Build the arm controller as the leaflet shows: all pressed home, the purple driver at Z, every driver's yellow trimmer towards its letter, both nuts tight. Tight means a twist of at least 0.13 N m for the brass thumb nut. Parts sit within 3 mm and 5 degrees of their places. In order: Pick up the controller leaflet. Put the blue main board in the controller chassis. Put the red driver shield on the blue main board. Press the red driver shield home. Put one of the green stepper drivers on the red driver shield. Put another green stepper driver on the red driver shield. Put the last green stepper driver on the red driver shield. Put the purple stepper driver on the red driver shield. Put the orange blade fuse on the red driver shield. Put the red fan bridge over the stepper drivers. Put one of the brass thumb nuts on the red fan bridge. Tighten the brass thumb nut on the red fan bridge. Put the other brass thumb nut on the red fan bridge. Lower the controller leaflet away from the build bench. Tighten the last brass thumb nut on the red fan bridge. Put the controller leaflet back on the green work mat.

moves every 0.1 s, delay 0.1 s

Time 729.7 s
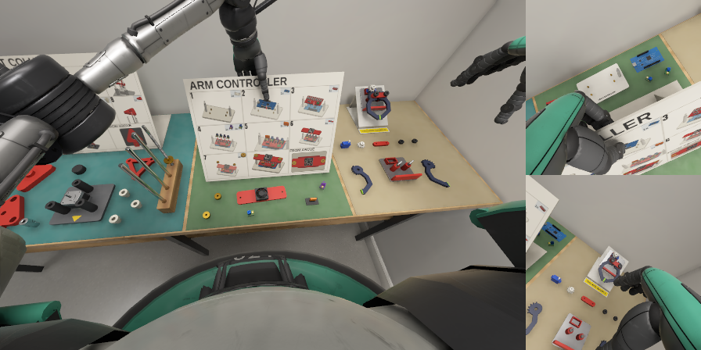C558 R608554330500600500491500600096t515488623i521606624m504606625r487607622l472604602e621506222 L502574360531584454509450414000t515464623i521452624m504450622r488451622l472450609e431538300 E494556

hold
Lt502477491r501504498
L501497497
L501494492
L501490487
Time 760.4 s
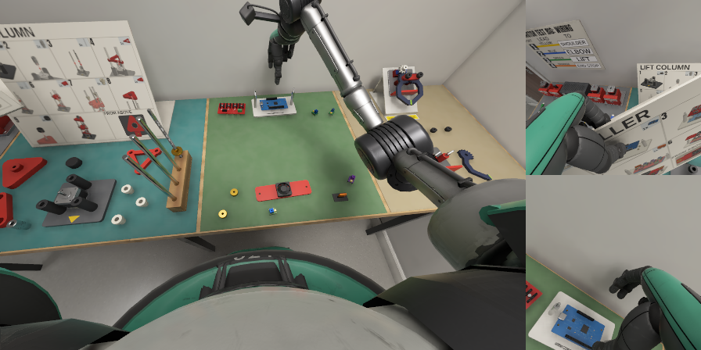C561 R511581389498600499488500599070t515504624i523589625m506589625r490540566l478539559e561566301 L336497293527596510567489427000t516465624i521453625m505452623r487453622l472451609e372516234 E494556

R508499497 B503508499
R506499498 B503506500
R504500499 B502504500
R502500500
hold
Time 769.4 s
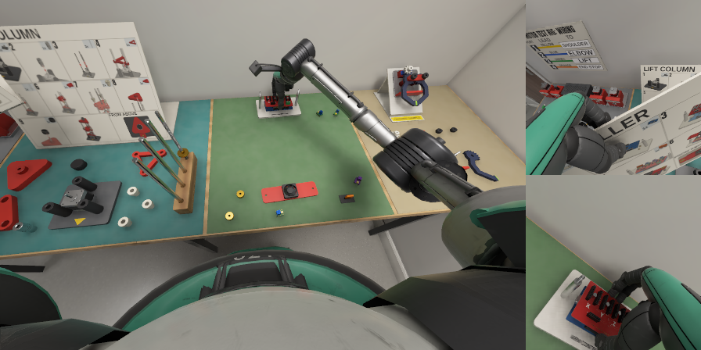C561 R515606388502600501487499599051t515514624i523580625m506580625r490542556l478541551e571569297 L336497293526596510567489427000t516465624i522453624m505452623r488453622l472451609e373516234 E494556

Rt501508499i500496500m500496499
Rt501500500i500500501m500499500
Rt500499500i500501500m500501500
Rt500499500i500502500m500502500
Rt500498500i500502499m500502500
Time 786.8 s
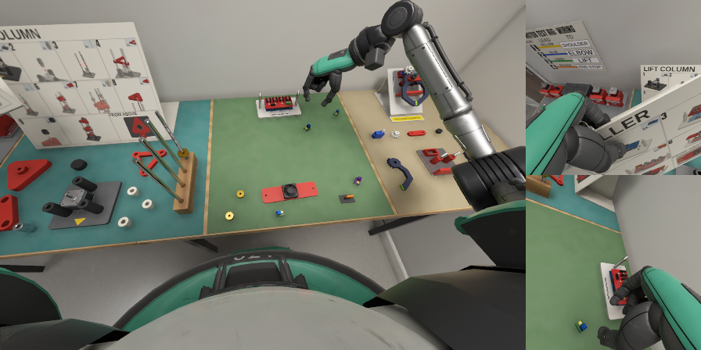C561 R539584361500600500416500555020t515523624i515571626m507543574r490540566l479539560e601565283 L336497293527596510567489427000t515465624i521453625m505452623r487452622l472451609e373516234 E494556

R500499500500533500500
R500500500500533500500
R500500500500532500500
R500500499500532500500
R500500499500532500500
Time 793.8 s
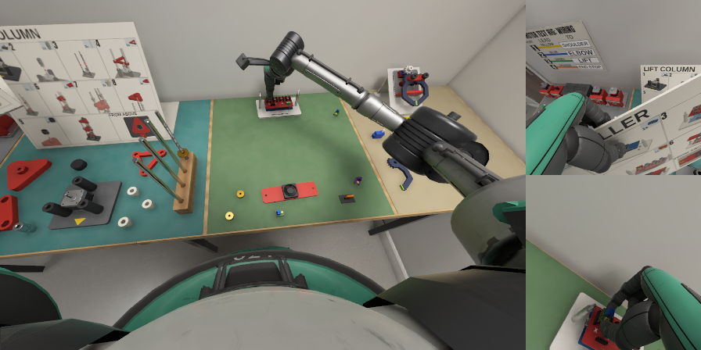C561 R506600389498600508488492599006t516531624i516559626m507545563r490543556l478542551e572561302 L336497293527596510567489427000t515465624i521453625m505452623r488452622l472451609e373516234 E494556

R500502500 Lt503478492i498517492r500501499
R500502500
R500502500
hold
hold
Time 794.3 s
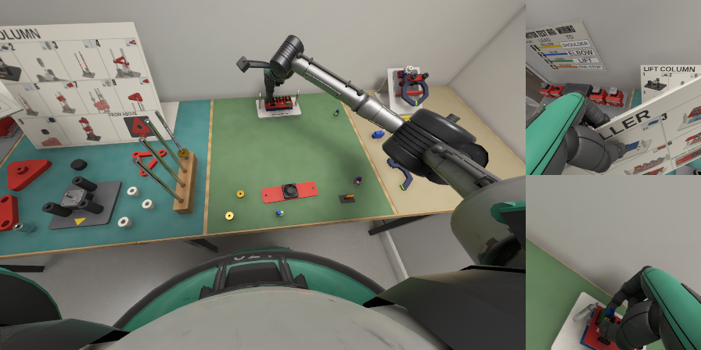C561 R506601389498600508488491599006t516531624i516559626m507545563r490543556l478542551e572561302 L336497293527596510567489427000t515465624i520453625m505452623r488452622l472451609e373516234 E494556

hold
R500501500
R500503500e501497501
R500504500
R500504500
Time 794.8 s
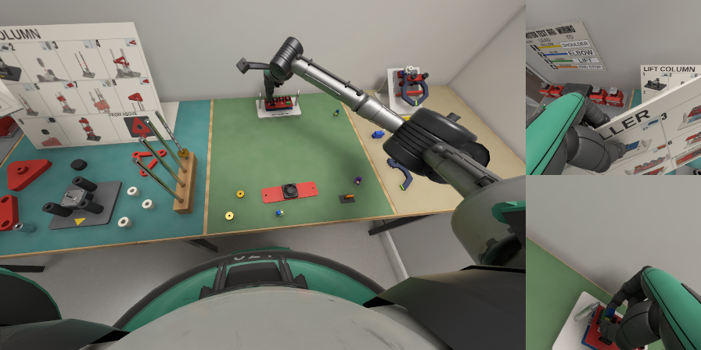C561 R506602389497600509488491599006t516531624i516559626m507545563r490543556l478542551e572561302 L336497293527596510567489427000t515465624i520453625m505452623r488452622l472451609e373516234 E494556

R500505500
hold
hold
R500500500
hold
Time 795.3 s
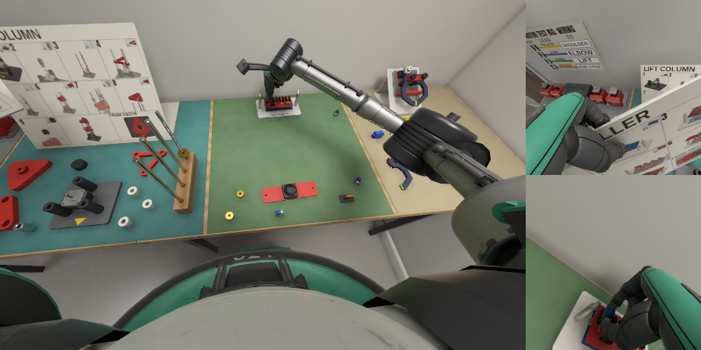C561 R506602389497600509488491599006t516531624i516559626m507545563r490543556l478542551e572561302 L336497293527596510567489427000t515465624i520453625m505452623r488452622l472451609e373516234 E494556

hold
hold
hold
hold
Rt501506499i500495499
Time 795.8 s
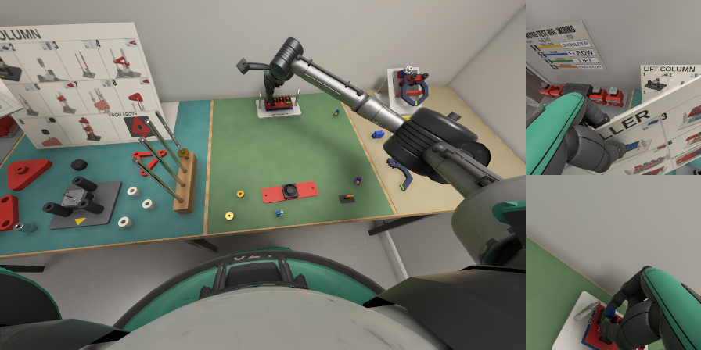C561 R506602389498600508488491599006t516531624i516559626m507545563r490543556l478542551e572561302 L336497293527596510567489427000t515465624i520453625m505452623r488452622l472451609e373516234 E494556

Rt500501500i500500501
Rt500499500i500501500
Rt500499500i500501500
Rt500498500i500502499
Rt501497500i500503500 Lt503477491r500501500
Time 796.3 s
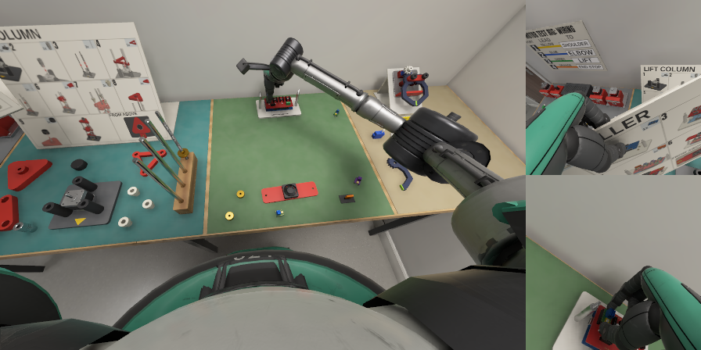C561 R506602389497600508488491599010t515528625i516561626m507545563r490543556l478542551e572561302 L336497293527596510567489427000t515465624i520453625m505452623r488452622l472451609e373516234 E494556

Rt500495499i499508499m500499504r500499504l500499503
Rt500496500i499506500
Rt500499500m500499507r500498507l501498506
Rm499500504l501499503
Rm499501504r500501503l500500503
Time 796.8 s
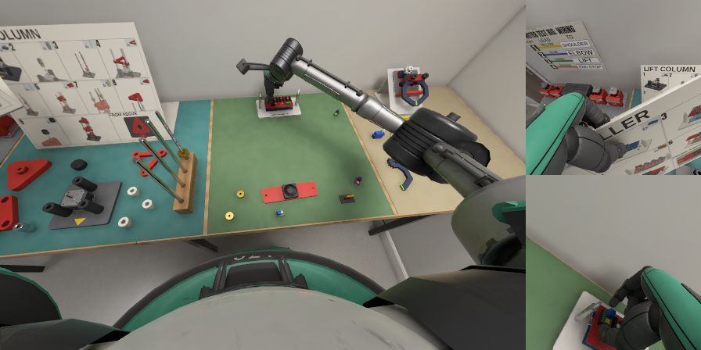C561 R506602389497600508488491599016t515525624i515568626m507544570r490541563l478540556e572561302 L336498293527596510567489427000t515465624i520453625m505452623r488452623l472451609e373516234 E494556

Rt499500500m500500502r500500502l500500502
R501495500m500500502r500500502
R501487500m500500502
R501473500t500501500m500500502r500499501l501500501
R501459500m500500502
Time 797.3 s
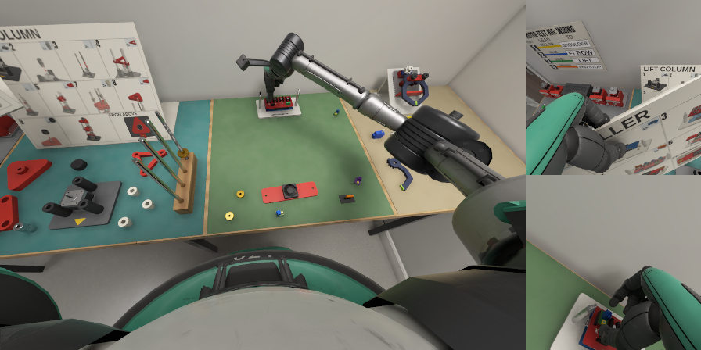C561 R506597389497600508488491599016t515526624i515568626m506544573r490541565l478540559e573559302 L336498293527596510567489427000t515465624i520453625m505452623r488452623l472451609e373516234 E494556

R501457500
R500465500
R500478499
R500490500l500499501
hold
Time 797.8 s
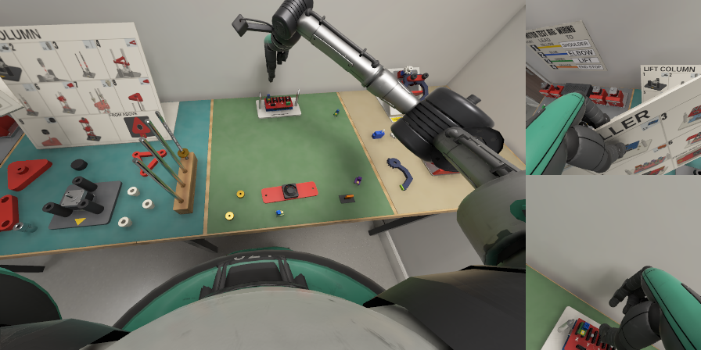C561 R506581389497600508488491599015t515526624i515568626m506544574r490540566l479539559e573554305 L336498293527596510567489427000t515465624i520453625m505452623r488452623l472451609e373516234 E494556

hold
hold
B499502500
B498508500
R500499499 B496516500
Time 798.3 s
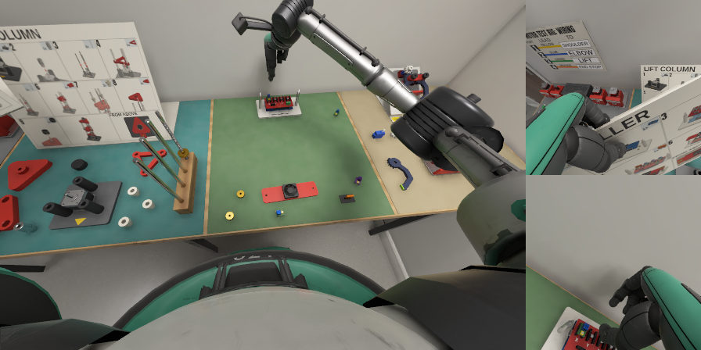C561 R506581389497600508488491599015t515526624i515568626m506544574r490540566l479539560e572554305 L336497293526596510567489427000t515465624i520453625m505452623r488452623l472451609e372516234 E494556

B493525500
B490532500
B489537500
B488541501
B488543501
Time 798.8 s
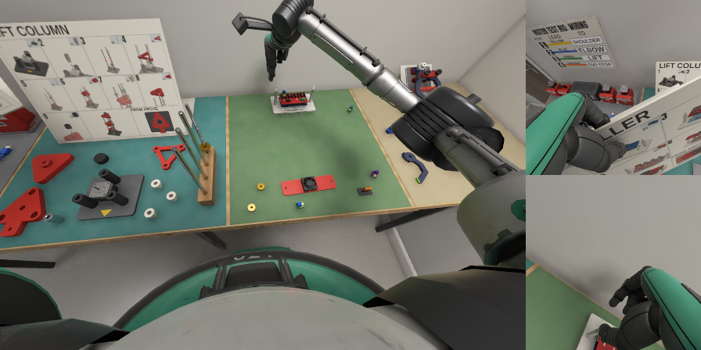C561 R506581389497600508488491599015t515526624i515568626m506544574r490540566l479539560e573554305 L336497293526596510567489427000t515465624i520453625m505452623r488452623l472451609e373516234 E494556

B488542500
B489540500
B490536500
B491531500
B493524500
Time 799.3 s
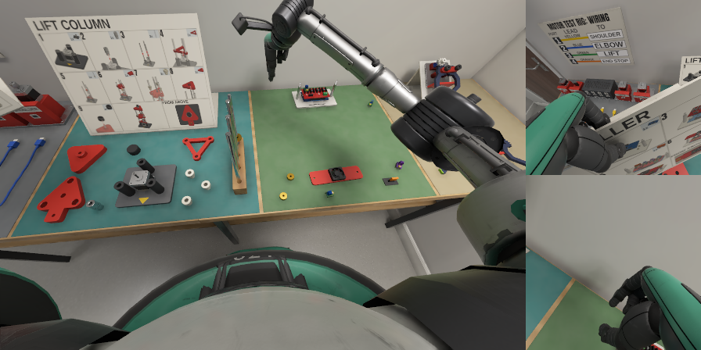C561 R506581389498600508488491599015t515526624i515568626m506544574r490540566l479539560e573554305 L336498293527596510567489427000t515465624i520453625m505452623r488452623l472451609e373516234 E494556

B495516500
hold
hold
hold
hold
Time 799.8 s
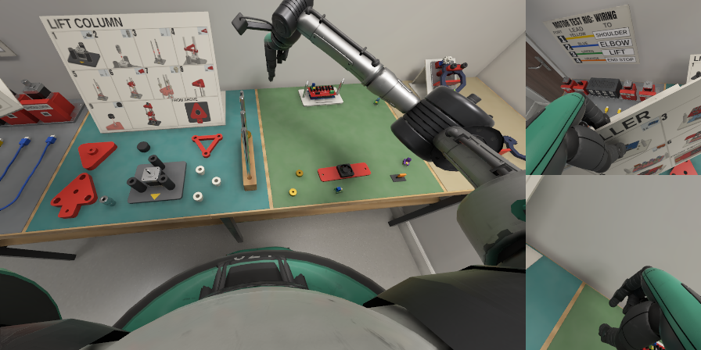C561 R506581389497600508488491599015t515526624i515568626m506544574r490540566l479539560e572554305 L336497293526596510567489427000t515465624i520453625m505452623r488452623l472451609e372516234 E494556

hold
hold
hold
hold
hold
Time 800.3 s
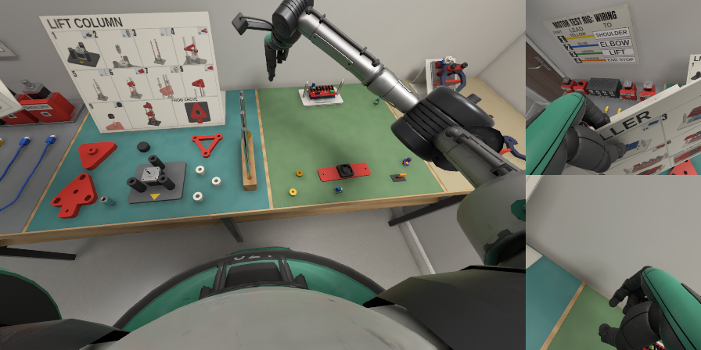C561 R506581389498600508488491599015t515526624i515568626m506544574r490540566l479539560e573554305 L336498293527596510567489427000t515465624i520453625m505452623r488452623l472451609e373516234 E494556

hold
R507498486500492500500t500498500i500501499
R515497471499484499500t500497500i500502499
R523496459499477499500t500497500i500502500
R528495452499472500500
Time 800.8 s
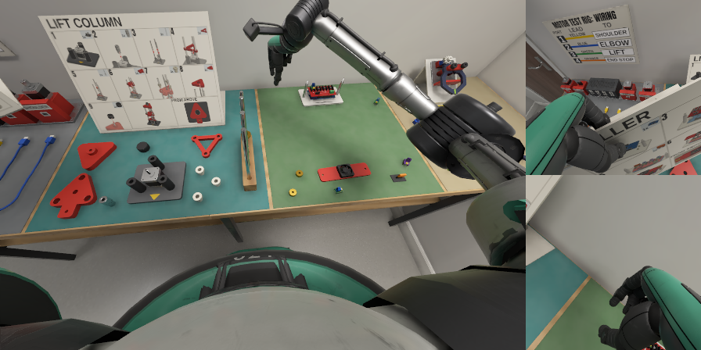C561 R512580378497600508468492594018t515524624i515570625m506544574r490540566l479539560e585556299 L336498293527596510567489427000t515465624i520453625m505452623r488452623l472451609e373516234 E494556

R531496447498470500500
R531496445498470499500
R530497445498469499500e545486463
R529499446497469499500e540482463
R529501447497471499500 Li499516492r500502499
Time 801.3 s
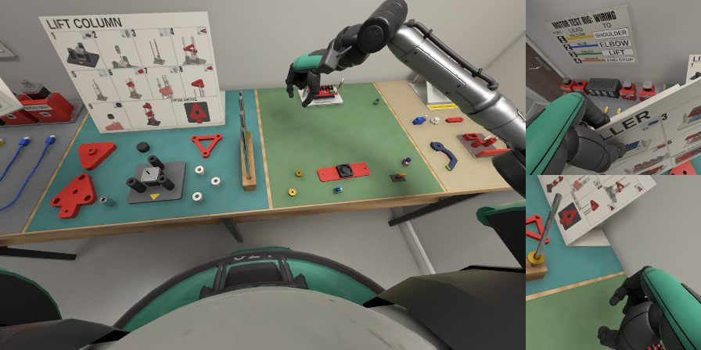C561 R527579350496600504423495563019t515523624i515571626m506544574r490540566l479539560e611551280 L336498293527596510567489427000t515465624i520453625m505452623r488452623l472451609e373516234 E494556

R530503448498474499500
R530503448498475499500
R530504447498475499500
R530505447499475499500
R529507448499475499500
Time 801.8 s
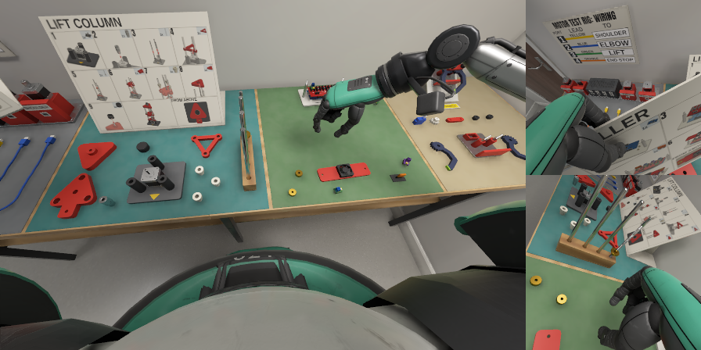C561 R543581321498600502402497521019t515523624i515571626m506544574r490540566l479539560e625534257 L336497293527596510567489427000t515465624i520452625m505452623r487452622l472451609e373516234 E494556

R527510451498475499500
R525516455498475499500
R518533469499477499500
R510547484499482499500
R504542493499488499500
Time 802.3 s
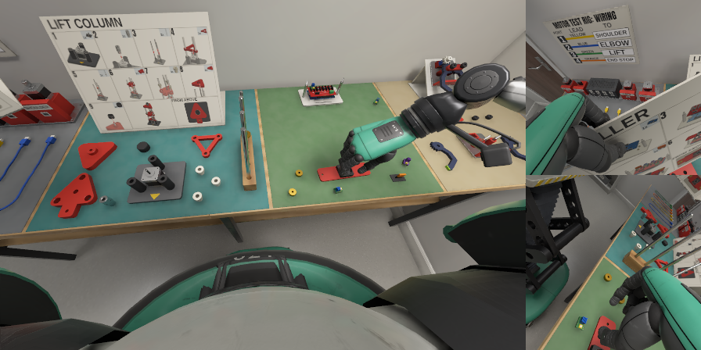C561 R554595302499600500402500479019t515523624i515571626m506544574r490540566l479539560e627524248 L336498293527596510567489427000t515465624i520452625m505452623r487452622l472451609e373516234 E494556

R501525498499493500500
R500511500500496500500
hold
hold
R500499499
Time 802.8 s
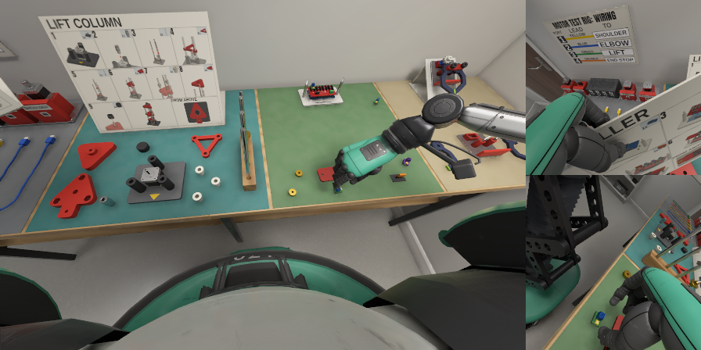C561 R554602302500600500404500472019t515523624i515571626m506544574r490540566l479539560e627529251 L336497293527596510567489427000t515465624i520452625m505452623r487452622l472451609e373516234 E494556

R500501500
R499506500500501500500
R498513500
R499516499500501500500
R500517499
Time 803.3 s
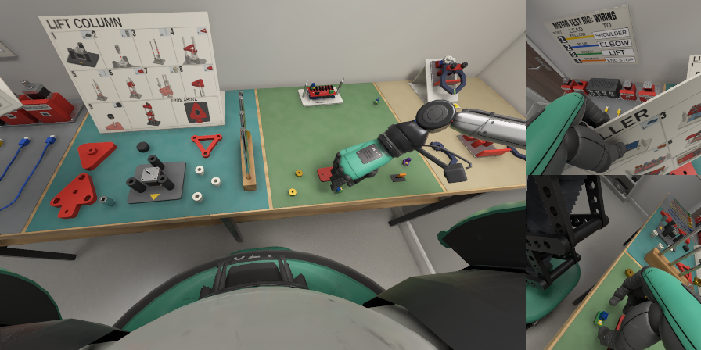C561 R554607301500600500404500473019t515523624i515571626m506544574r490540566l479539560e627531252 L336497293527596510567489427000t515465624i520452625m505452623r487452622l472451609e373516234 E494556

R500513500
R500508500
hold
hold
hold
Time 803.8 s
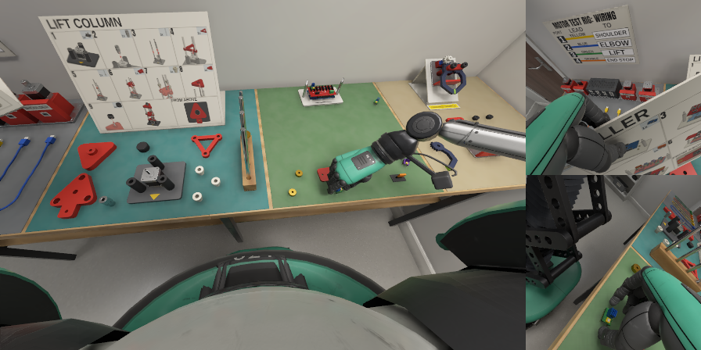C561 R554611301500600500404500474019t515523624i515571626m506544574r490540566l479539560e626533252 L336497293527596510567489427000t515465624i520452625m505452623r487452622l472451609e373516234 E494556

hold
R501500500t500503500i500496500
Rt500505500i500494500
Rt500505500i500494500
Rt500504500i500494500
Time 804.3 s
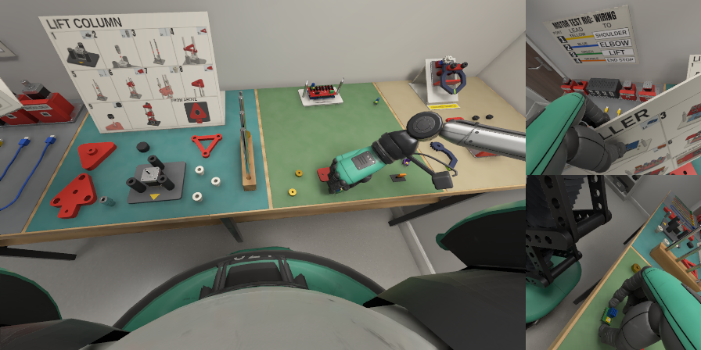C561 R554611302500600500404500474012t515527624i515565626m506544574r490540566l479539560e626533252 L336497293527596510567489427000t515465624i520452625m505452623r487452622l472451609e373516234 E494556

Rt500504500i500494500
R501499500t500504500i501494500
R501497500t500499500i500497499
R501493500t501504499i501494498l500501499
R500484500t501509497i501491496m500500497r500500497l501500497
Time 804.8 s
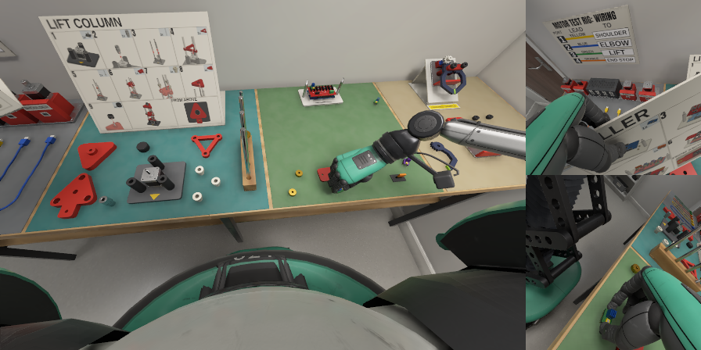C561 R554609302500600500404500474009t515528625i516560625m506544574r490540566l478539560e627532252 L336497293527596510567489427000t515465624i520452625m505452623r487452622l472451609e373516234 E494556

R500473500500501500500t501513497i502490497l501500497 Lt502478491
R501459501500506500500m500500497r500500497l501501497
R501450504500512500500t501511497m500500497r500500497l501501497
R500453516499518500500i501490497m500500497
R499463532499521500500m500500497r500500497l500500498
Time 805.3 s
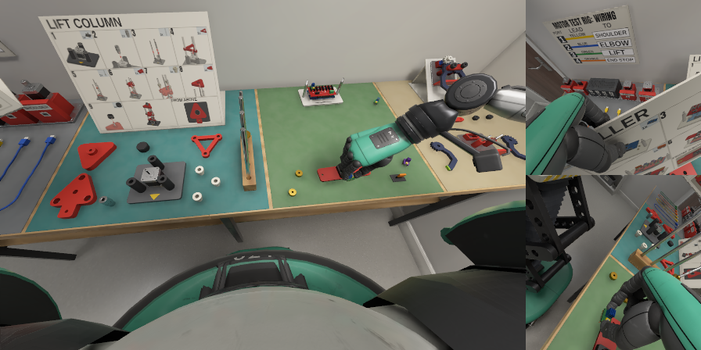C561 R554588305500600500401500490006t515531624i516560625m506544569r490540561l479540555e627521247 L336497293527596510567489427000t515464624i520452625m505452624r487452622l472451609e373516234 E494556

R500477548500523500500
R501489558500523500500m500500497r500501497l500500498
R500494560500523501500
R499495560501523500500e489534533
R499496560501523500500m500500497r500501499l500501499e485530534
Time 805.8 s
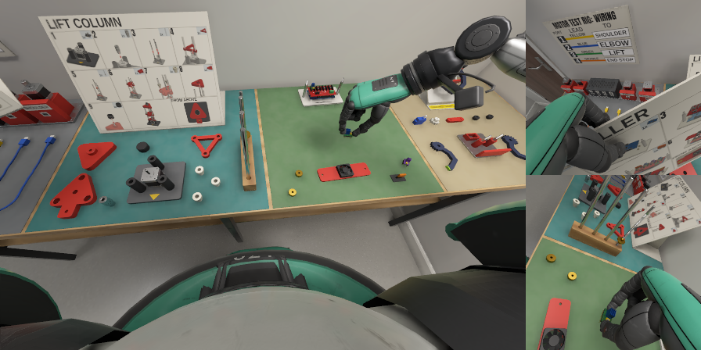C561 R554581334500600499405500532006t515531624i516560625m507544566r490540558l479540552e624538260 L336497293526596510567489427000t515464624i520452625m505452624r487452622l472451609e373516234 E494556

R500498561501524500500e480527537
R501503561501525499500e479522534
R501506561501526499500m500501499r500501499l500501499
R500507560501528499500
R499508560502529499500
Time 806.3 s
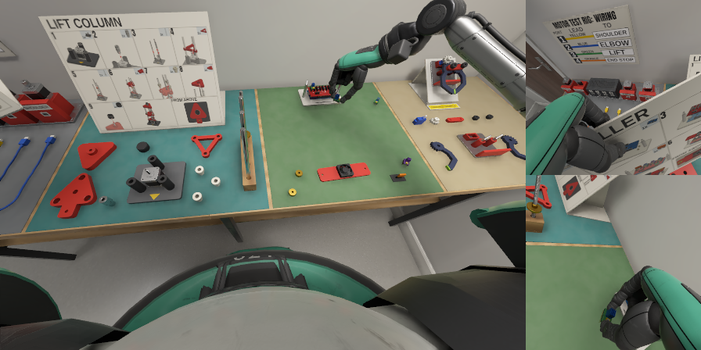C561 R554582367499600498431501572006t515531624i516560625m507545563r490542556l478542551e611549280 L336497293526596510567489427000t515464624i520452625m505452624r487452622l472451609e373516234 E494556

R499509560502529499500r499501499
R500512559501528499500
R500513559502528499500
R499513556502527499500
R499510541502520499500
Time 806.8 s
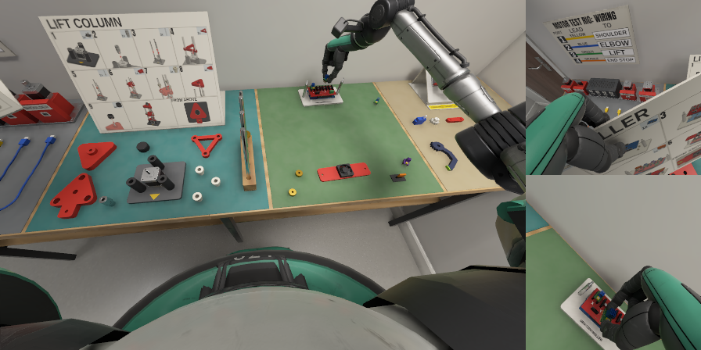C561 R554588399499600498476501597006t515531624i516560625m507545562r490543556l478542551e590552298 L336497293526596510567489427000t515464624i520452625m505452624r487452622l472451609e373516234 E494556

R500506525502513498500
R501503511
hold
hold
hold
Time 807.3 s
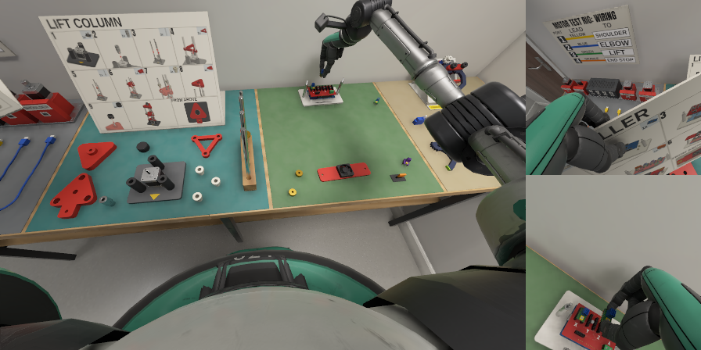C561 R553590406500600500488500599006t515531624i516560625m507545562r490543556l478542551e584550302 L336497293526596510567489427000t515464624i520452625m505452624r487452622l472451609e373516234 E494556

R501508500504501500500
R501515500508501501500e512509491
R502520500506500501500
R502520500503500500500
R501516500501500500500
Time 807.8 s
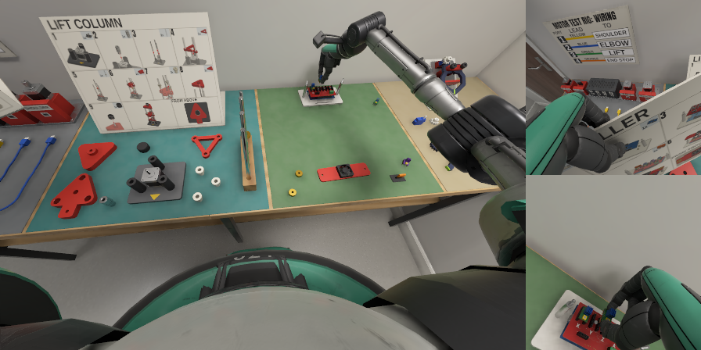C561 R554598406500600508488492599006t515531624i516560625m507545562r490543556l478542551e587555299 L336498293526596510567489427000t515464624i520452625m505452624r487452622l472451609e372517234 E494556

R500508501
R500504500
hold
hold
R501499500
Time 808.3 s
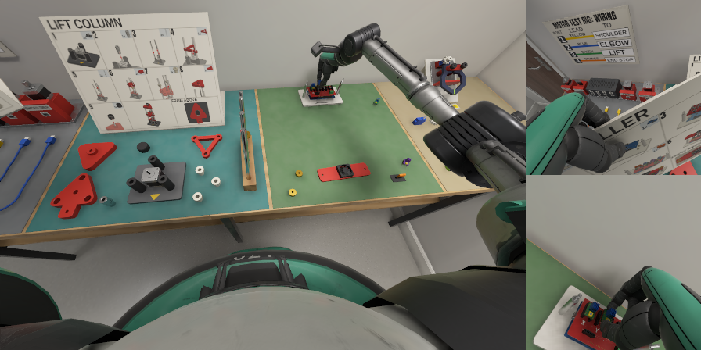C561 R554600406499600508488492599006t515531624i516560625m507545562r490543556l478542551e587556299 L336498293527596510567489427000t515464624i520452625m505452624r487452622l472451609e373517234 E494556

hold
R500500501499499501500
R500502501499499502500
R501502500499500502500
R501502500
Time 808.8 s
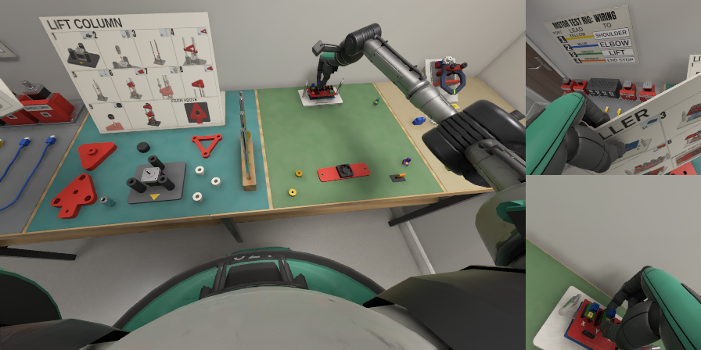C561 R554601407497600507488493599006t515531624i516560625m507545562r490543556l478542551e586556299 L336498293527596510567489427000t515464624i520452625m505452624r487452622l472451609e373517234 E494556

R501502500
R500502500 Lt501479492m500504498
hold
R501502500
R501500500
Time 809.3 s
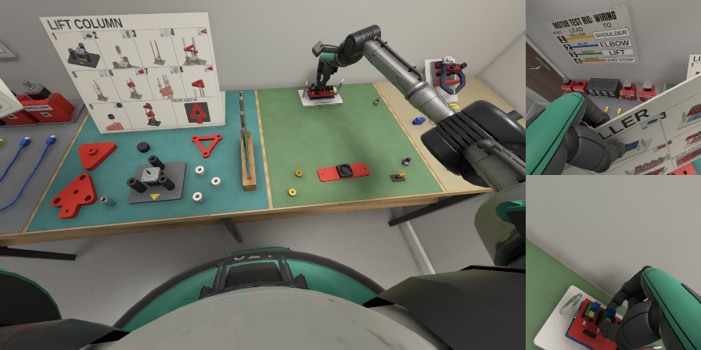C561 R554601407497600507488493599006t515531624i516559625m507545562r490543556l478542551e586556299 L336498293527596510567489427000t515464624i520452625m504452624r487452622l472451609e373517234 E494556

hold
hold
hold
hold
hold
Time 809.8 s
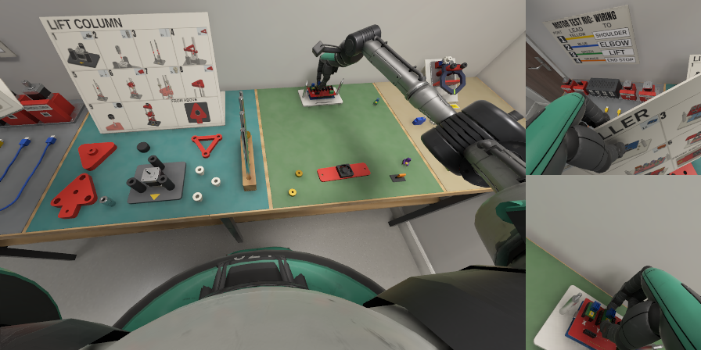C561 R554601407497600507488493599006t515531624i516559625m507545562r490543556l478542551e586556299 L336498293527596510567489427000t515464624i520452625m504452624r487452622l472451609e373517234 E494556

R501497500
R501495500
hold
hold
hold
